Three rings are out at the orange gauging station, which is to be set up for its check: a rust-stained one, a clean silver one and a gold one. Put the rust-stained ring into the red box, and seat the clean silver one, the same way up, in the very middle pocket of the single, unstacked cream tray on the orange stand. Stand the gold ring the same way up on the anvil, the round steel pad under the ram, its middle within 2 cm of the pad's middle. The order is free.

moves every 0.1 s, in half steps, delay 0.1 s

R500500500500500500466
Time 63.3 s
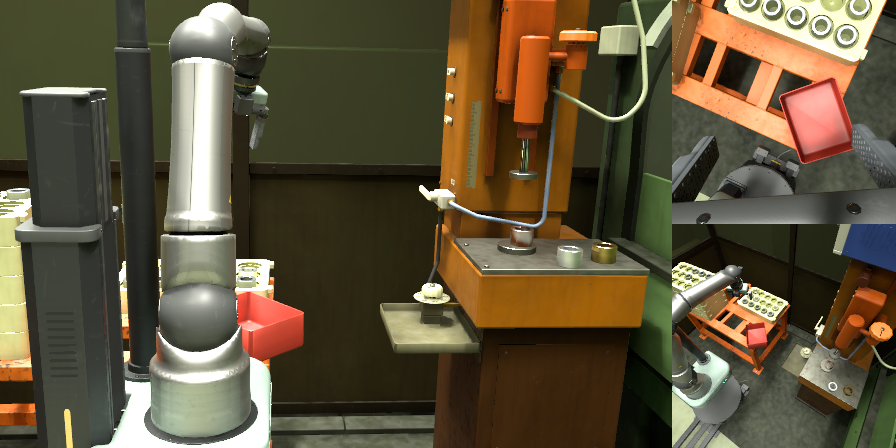C514 R444549612475594522584510553110e452501510

R512502501500504500500
R530506502503510500500
R555512505506516499500
R577516509508522499500
R593520508510528500500
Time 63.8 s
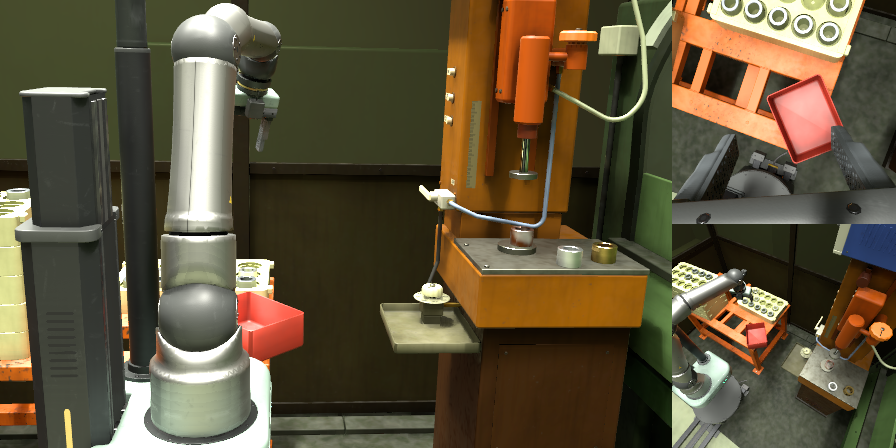C514 R453551613478594527589508545076e453500508

R601520507510532500500
R606520503511534498500
R606522500511532498500
R607522496511532498500
R608524494510532497500
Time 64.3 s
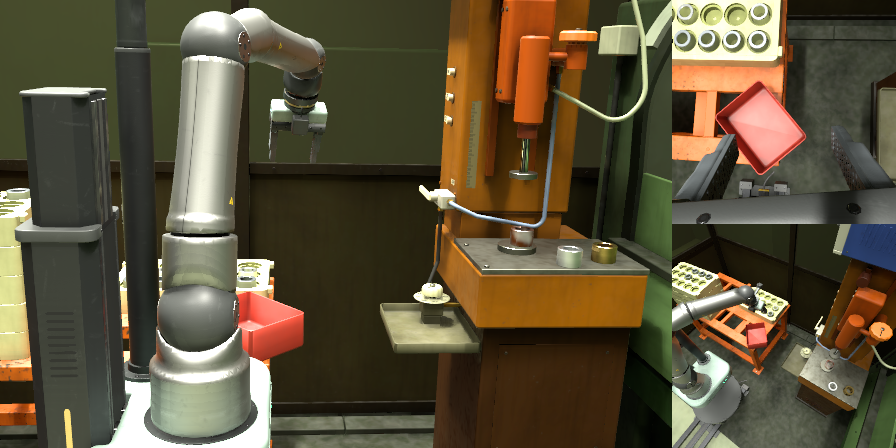C514 R481557614489590541598505517076e457499505

R607522488510534497500
R604522482510534497500
R602522475511532495500
R601520469511532495500
R601520462511532495500
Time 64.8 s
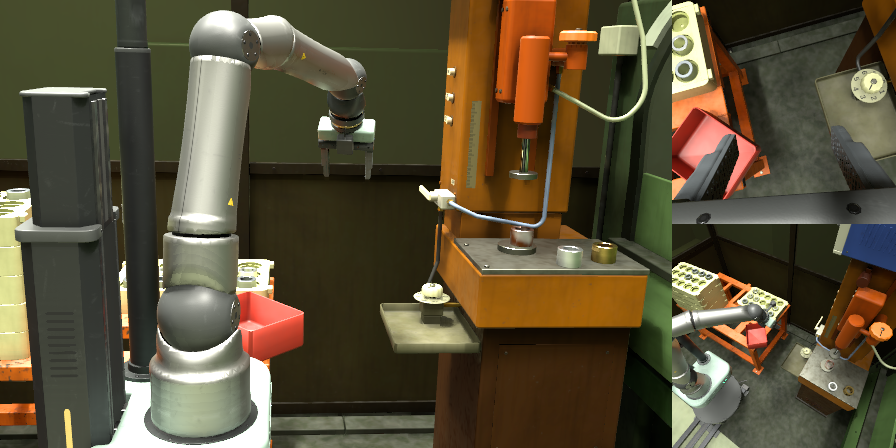C514 R510563609506586551599502486076e460499503

R601520459511532495500
R600520461508530496500
R601518462506528495500
R602518465507528493500e512506518
R603518466507528493500e514508525
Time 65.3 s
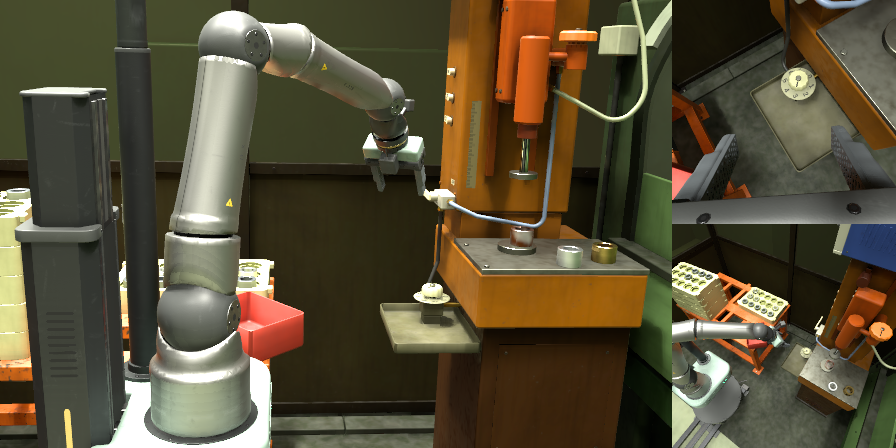C514 R539568598525581553591500458076e464499502

R603518470506526495500e521510530
R605516470506526495500
R604516472506524495500
R606516473506524495500
R606516476506524495500
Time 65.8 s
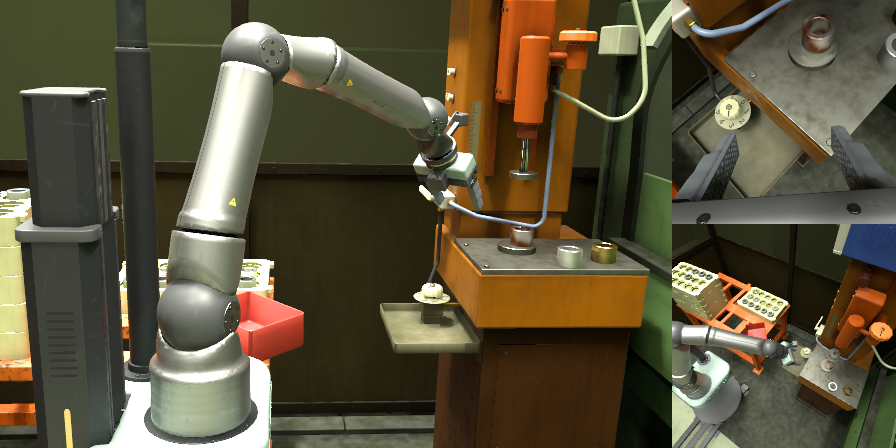C514 R568573589541576550578499437076e470502510

R604516476505524494500
R605516477505524494500
R606516480506522495500
R602520485506520495500
R595522495505518494500
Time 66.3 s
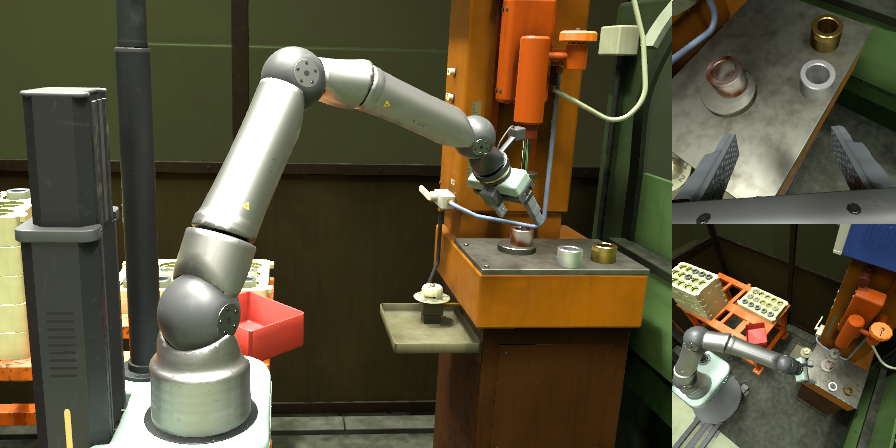C514 R597578583555571543562500421076e484511521

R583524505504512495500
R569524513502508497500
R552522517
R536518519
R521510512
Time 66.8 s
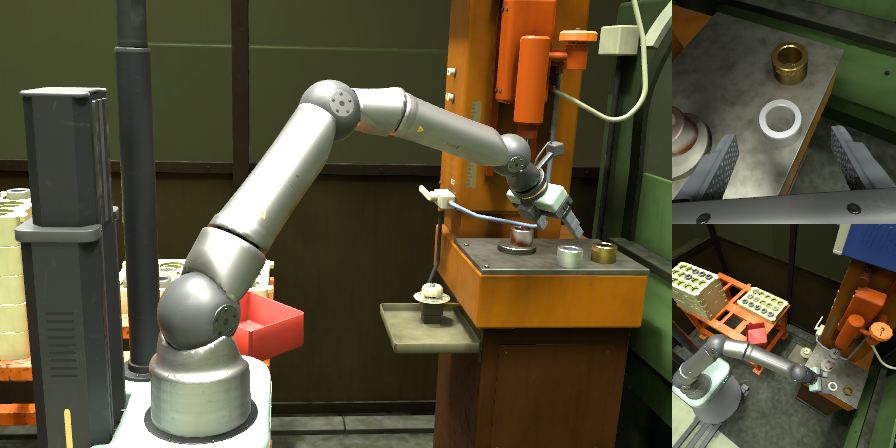C514 R616584585560569539555500416076e498523530

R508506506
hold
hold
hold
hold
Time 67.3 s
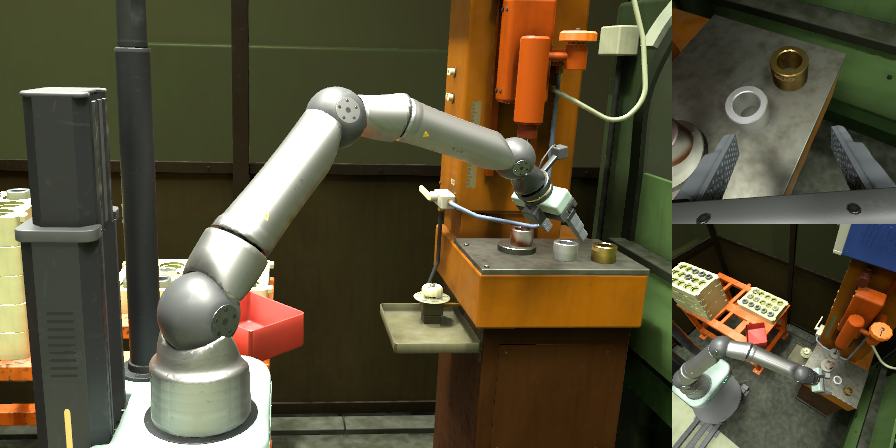C514 R619585586561569540555500416076e501526531

R501500516
R505502534501498498500
R509508546501496498500
R512510548501496498500
R514518545
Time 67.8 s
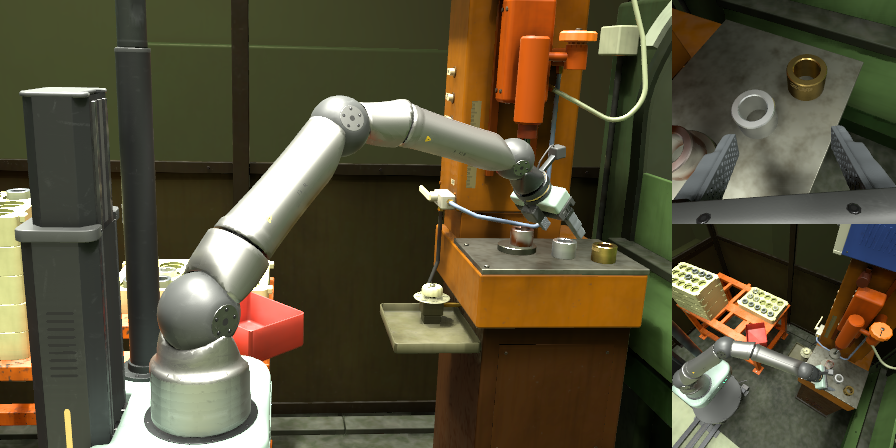C514 R620586594560568541556500417076e502529534

R517522537501498498500
R518524526
R517524517
R514524515
R513522512
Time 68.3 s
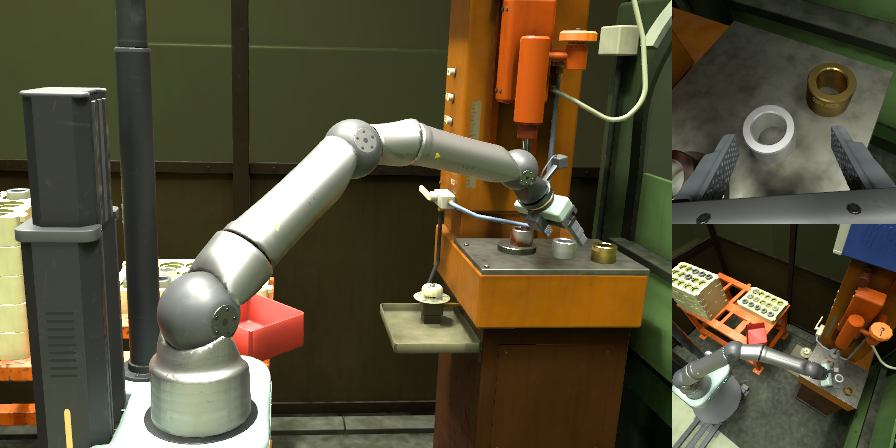C514 R625593602560568542557500418076e508539539

R511516508
R509512504
hold
hold
hold
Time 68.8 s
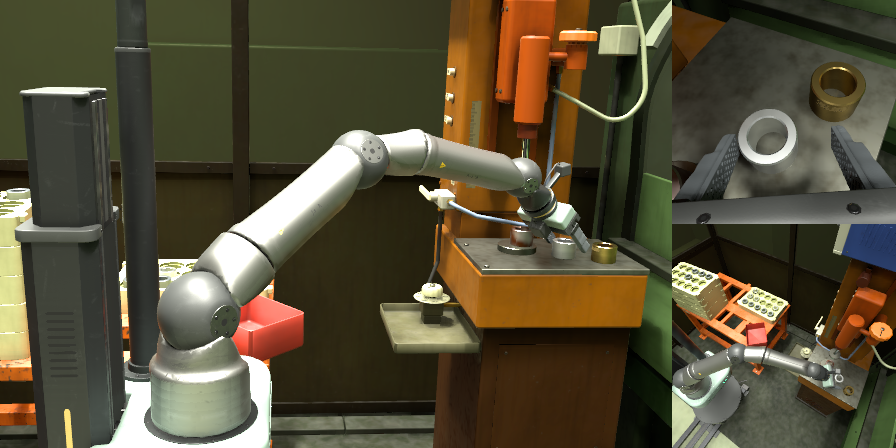C514 R627596604560567542557500418076e511544540

hold
R494484495500500500490
R485466489500498500500
R481454489500492500500
R480458493500488500500
R489480505500484500500
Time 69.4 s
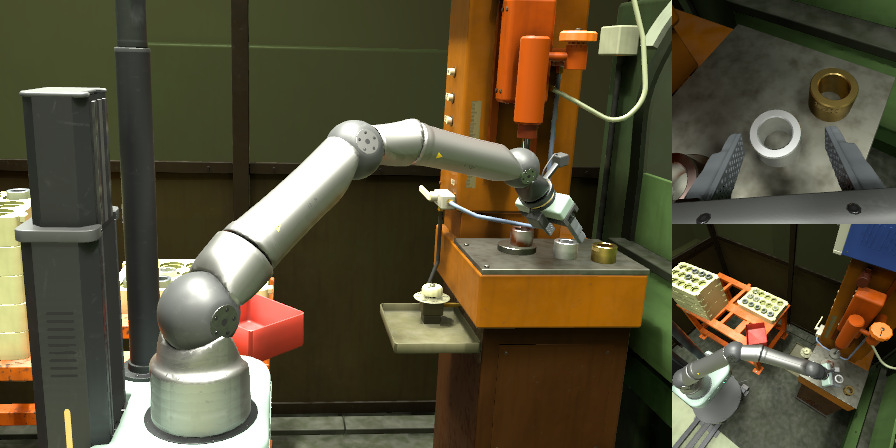C514 R624590602559567544560500420066e508539537

R498506516500482500500
R510528520499488502500
R514530522502494501500
R516532519
R515524513500498500500
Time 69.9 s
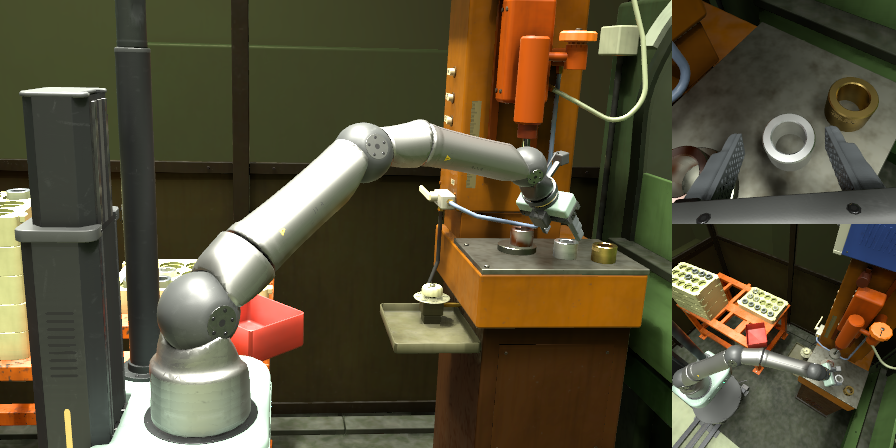C514 R624592606553568551569500427066e513541535

R512518511
R508516506
R503508502
hold
hold
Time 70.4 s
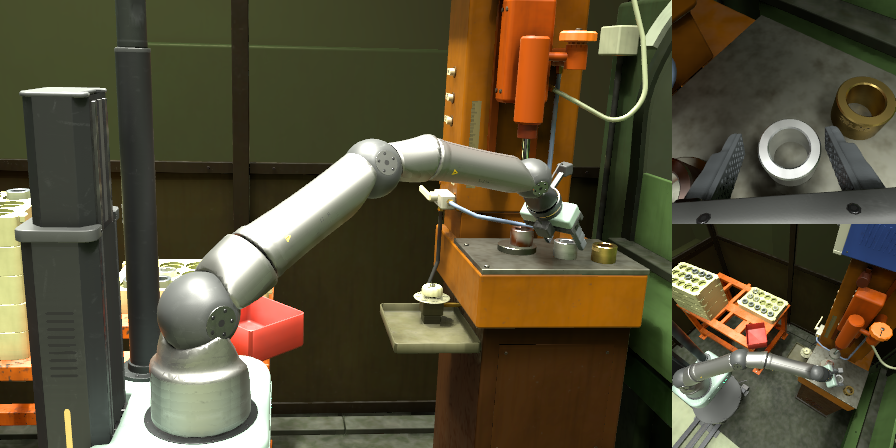C514 R627596608553568551569500428066e516547536

hold
R500500500500500500460
R500500500500500500460
R499500502500500500460
R500500503500500500490
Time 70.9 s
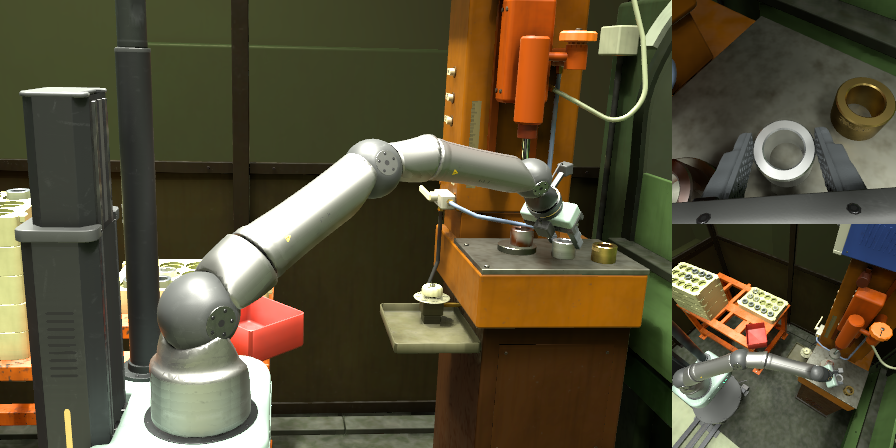C514 R627596608553568551569500428050e517547536

R500498500500500500490
R495482494500500500490
R488464489
R487452488
R487456488
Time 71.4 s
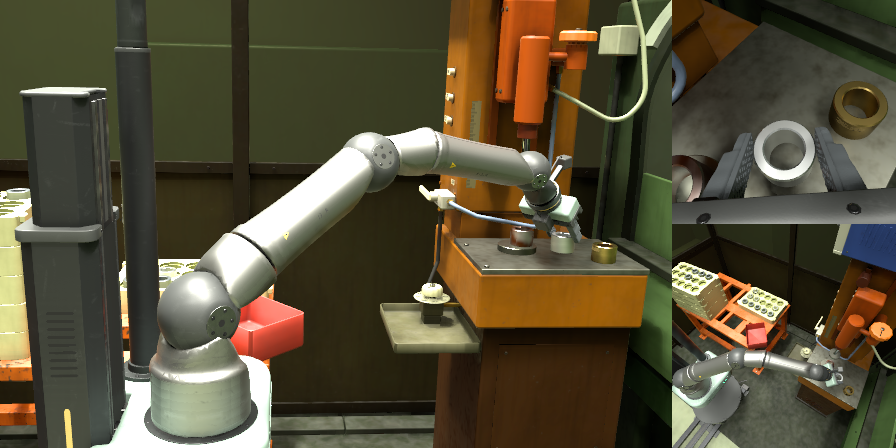C514 R626591607553568551569500428050e515544536

R493472493
R497488498
R500500500
R499498502501500498500
R500498500
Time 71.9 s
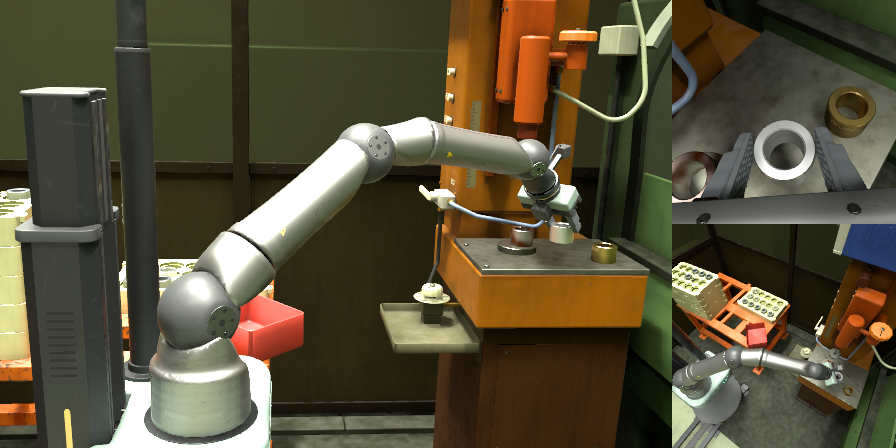C514 R624587606553568551569500428050e513540535

hold
hold
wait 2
Re507496487
Re514492478
Re515492476
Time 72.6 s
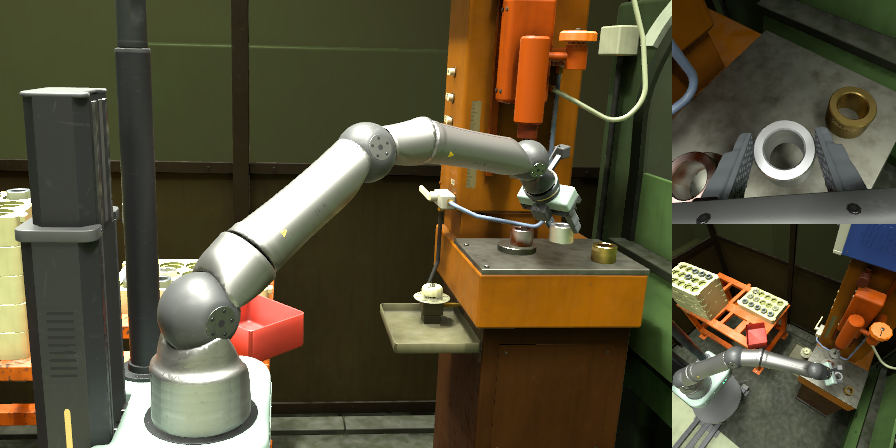C514 R624587606553568551569500428050e513540533

Re515492476
Re515494476
Re515496476
R489494492
R470488476e481454472
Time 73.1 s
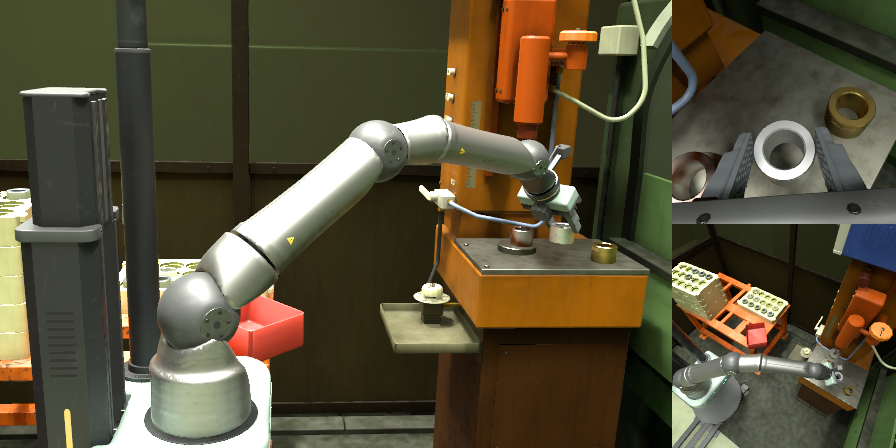C514 R624587606553568551569500428050e517538527

R446482469e461432462
R423484467500496500500e446422459
R404486483500492500500e440426464
R397492507500490500500e443442473
R396500528497488500500e452460485
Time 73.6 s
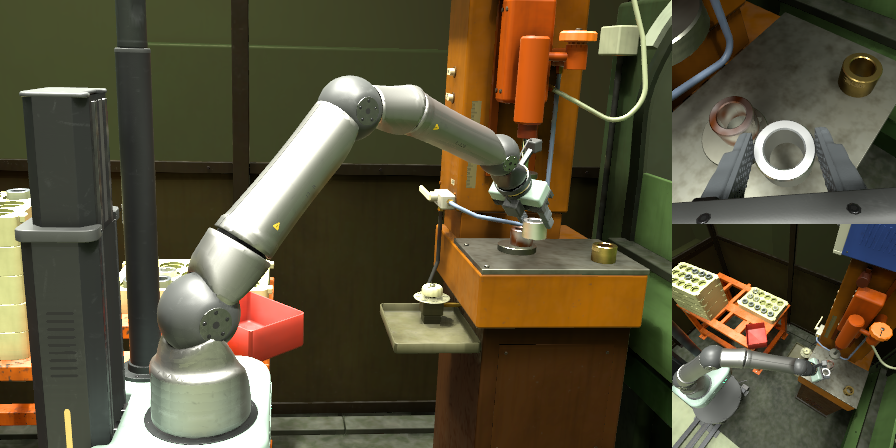C514 R605583600552567554572500430050e506521517

R398504540499486502500e457472494
R400506546500484500500e463478500
R400506549500484500500
R402506550500484500500
R402508550500484500500
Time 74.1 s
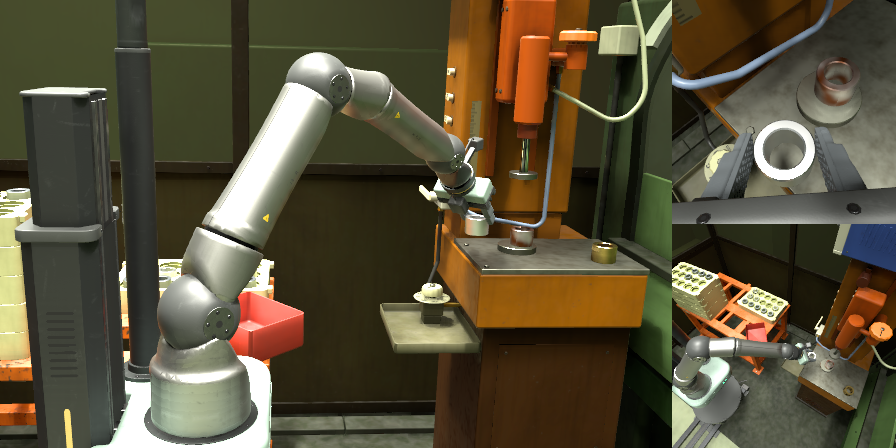C514 R577585612544567560581500441050e494513516

R402510547500484500500
R402510547500484500500
R403512549500484500500
R403516549500486500500
R402518547502484501500
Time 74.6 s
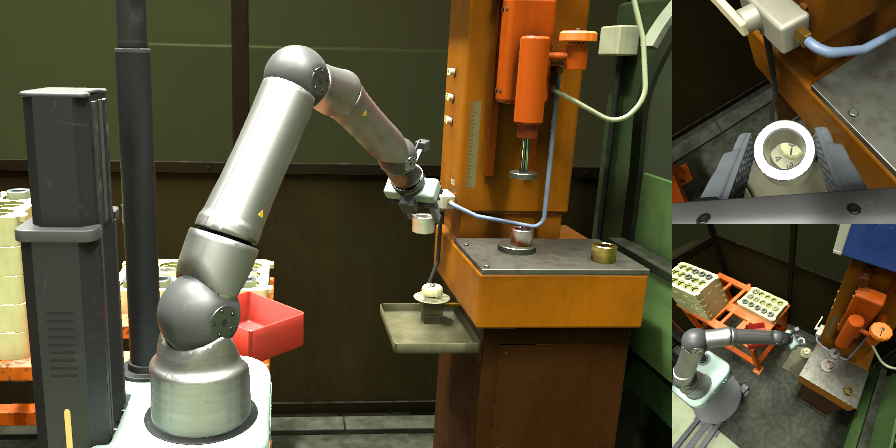C514 R550588626534567566589499454050e485510518

R402518547502484501500
R404520547500484500500
R402522547500484500500
R406526545500484500500
R404526547500484500500
